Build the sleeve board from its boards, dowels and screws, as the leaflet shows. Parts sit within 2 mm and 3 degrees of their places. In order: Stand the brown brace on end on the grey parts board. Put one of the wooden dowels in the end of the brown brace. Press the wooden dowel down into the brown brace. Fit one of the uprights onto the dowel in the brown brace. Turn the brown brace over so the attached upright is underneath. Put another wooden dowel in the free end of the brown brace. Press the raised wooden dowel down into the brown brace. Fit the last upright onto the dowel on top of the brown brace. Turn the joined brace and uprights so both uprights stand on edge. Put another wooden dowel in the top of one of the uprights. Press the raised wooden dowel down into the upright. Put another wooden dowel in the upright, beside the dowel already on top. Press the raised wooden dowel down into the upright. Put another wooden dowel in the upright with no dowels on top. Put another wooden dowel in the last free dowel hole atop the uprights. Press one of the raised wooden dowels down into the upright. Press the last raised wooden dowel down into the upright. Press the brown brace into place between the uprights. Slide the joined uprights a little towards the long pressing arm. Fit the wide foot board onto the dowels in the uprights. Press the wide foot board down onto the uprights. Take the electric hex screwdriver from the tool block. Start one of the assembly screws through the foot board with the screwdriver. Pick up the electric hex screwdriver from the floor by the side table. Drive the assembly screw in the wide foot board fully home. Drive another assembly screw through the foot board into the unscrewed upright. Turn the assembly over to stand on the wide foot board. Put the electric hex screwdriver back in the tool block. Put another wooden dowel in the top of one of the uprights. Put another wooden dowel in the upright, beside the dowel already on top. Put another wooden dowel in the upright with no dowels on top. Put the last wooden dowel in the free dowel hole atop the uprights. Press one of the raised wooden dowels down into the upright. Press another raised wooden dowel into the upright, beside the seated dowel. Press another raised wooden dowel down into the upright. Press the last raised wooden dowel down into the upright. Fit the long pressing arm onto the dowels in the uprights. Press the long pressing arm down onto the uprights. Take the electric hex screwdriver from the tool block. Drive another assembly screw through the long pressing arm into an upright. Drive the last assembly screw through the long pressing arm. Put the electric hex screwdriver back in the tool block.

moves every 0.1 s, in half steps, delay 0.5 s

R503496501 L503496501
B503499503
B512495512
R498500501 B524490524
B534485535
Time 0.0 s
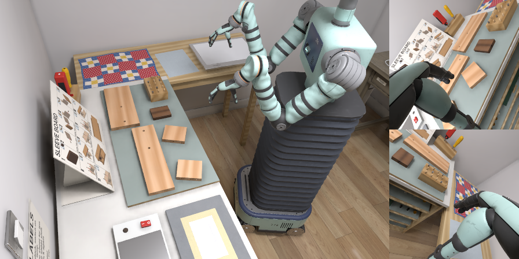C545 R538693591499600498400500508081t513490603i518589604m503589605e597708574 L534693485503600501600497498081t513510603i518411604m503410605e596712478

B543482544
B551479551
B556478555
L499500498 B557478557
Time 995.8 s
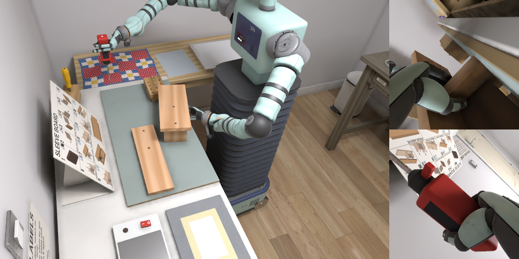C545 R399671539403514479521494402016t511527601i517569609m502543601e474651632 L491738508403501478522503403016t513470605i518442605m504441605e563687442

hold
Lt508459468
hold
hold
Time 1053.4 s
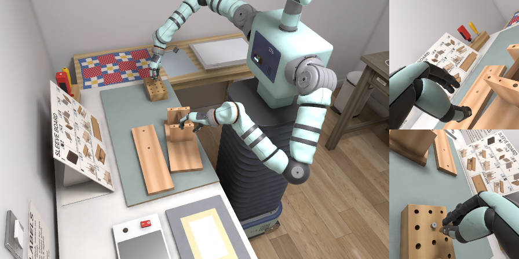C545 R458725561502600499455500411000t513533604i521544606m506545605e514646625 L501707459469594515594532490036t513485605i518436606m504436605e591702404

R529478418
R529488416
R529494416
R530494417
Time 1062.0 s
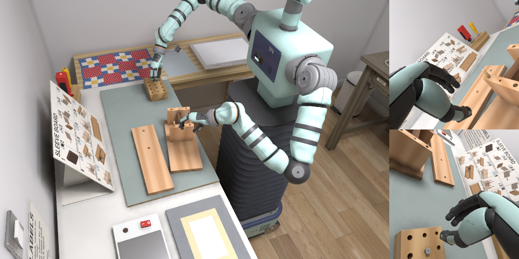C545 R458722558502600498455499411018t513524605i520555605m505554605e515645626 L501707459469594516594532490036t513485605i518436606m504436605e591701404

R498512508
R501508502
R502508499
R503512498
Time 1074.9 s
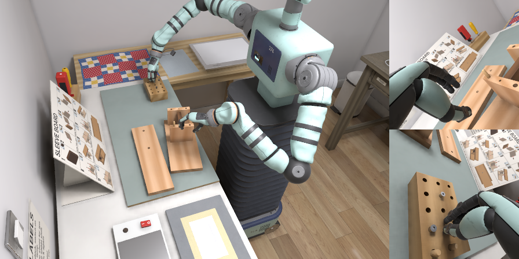C545 R453738575502600499455499411000t513535605i520547606m506546605e515654626 L501707459469594515594532490036t513485605i518436606m504436605e592701404

R502482499
R502478499
R503478501
R503484501
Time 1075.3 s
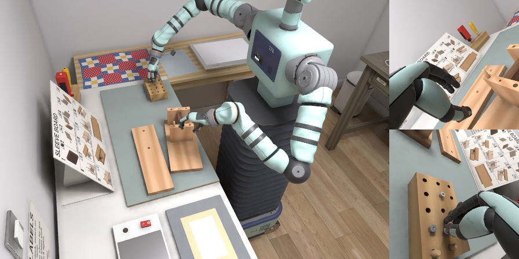C545 R453737575502600499455500411000t513535605i520547606m506546605e515653626 L501707459469594516594532490036t513485605i518436606m504436605e592701404

hold
hold
R502496499
hold
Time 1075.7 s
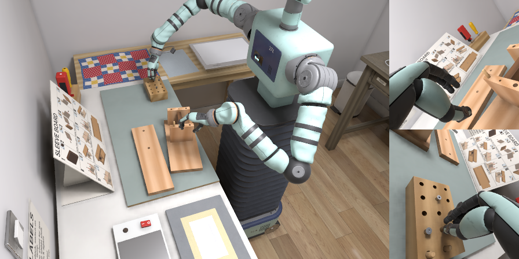C545 R453733575502600499455500411000t513535605i520547606m506546605e516651626 L501707459469594516594532490036t513485605i518436606m504436605e592701404

R503492498
R503486498
R504478495
R507468489
R515464475
R526468457
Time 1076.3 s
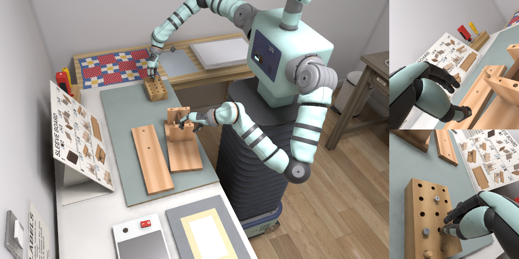C545 R453732575502600499455500411000t513535605i520547606m506546605e516650626 L501707459469594516594532490036t513485605i518436606m504436605e592701404

R534470443
R538468434
R540470430
R544472428
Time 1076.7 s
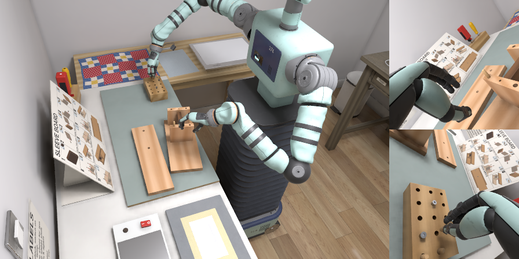C545 R453727573502600499455499411000t513535605i520547606m506546605e516646627 L501707459469594515594532490036t513485605i518436606m504436605e592701404

R543472426
R543474426
R543476426
R540476426
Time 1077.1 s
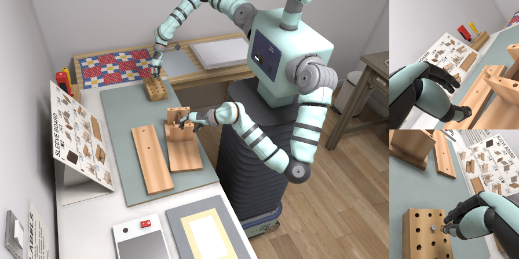C545 R461721560501600499455500411000t513535605i520547606m506546605e515642626 L501707459469594515594532490036t513485605i518436606m504436605e592701404

R539480424e466516469
R536488423
R538496422
R539498424
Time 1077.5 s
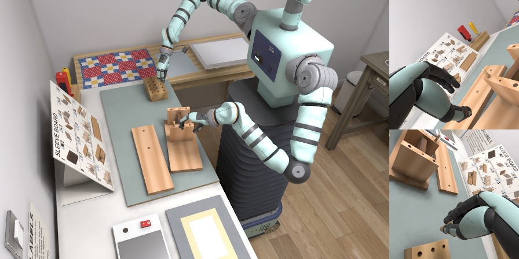C545 R471715542501600499455500411000t513535605i520547606m506545605e511642623 L501707459469594515594532490036t513485605i518436606m504436605e592701404

R540496426
R540496426
R539496424
R539494424
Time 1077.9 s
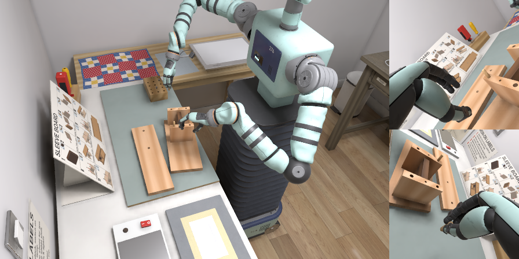C545 R479713525502600499455500411000t513535605i520547606m506545604e503648614 L501707459469594515594532490036t513485605i518436606m504436605e592701404

R540494426
R540494426
R537496429
R534502436
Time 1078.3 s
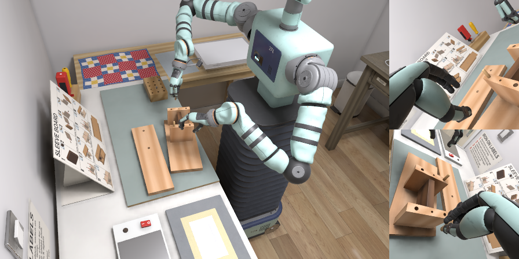C545 R486713510502600499455500411000t513536605i520547606m505545604e494656601 L501707459469594515594532490036t513485605i518436606m504436605e592701404

R528508444
R520512456
R516510468
R510506482
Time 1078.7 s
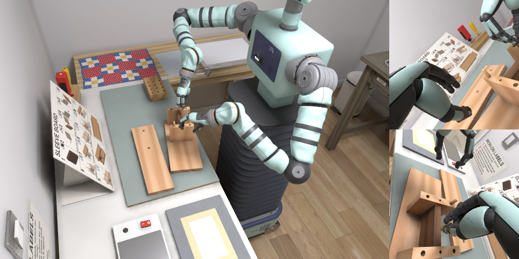C545 R496713491502600499455500411000t513536604i520547606m505544604e489663583 L501707459469594516594532490036t513485605i518436606m504436605e592701404

R507504491
R503500498
hold
hold
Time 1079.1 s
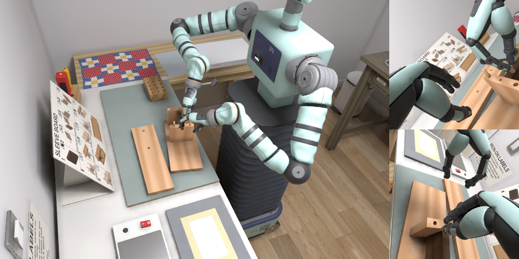C545 R500715481502600499455500411000t513536604i520547606m505544604e488667572 L501707459469594516594532490036t513485605i518436606m504436605e592701404

hold
hold
R502498503
hold
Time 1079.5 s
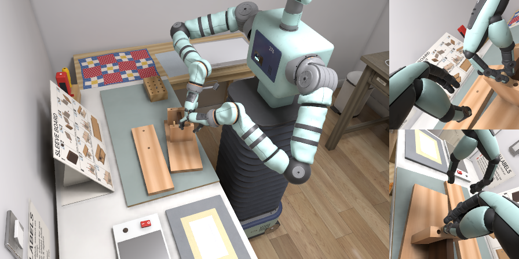C545 R501716479502600499455500411000t513536604i520547606m505544604e488668570 L501707459469594516594532490036t513485605i518436606m504436605e592701404

hold
R501498502
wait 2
R503500505
R506502506
R505504504
R503504501
R503504501
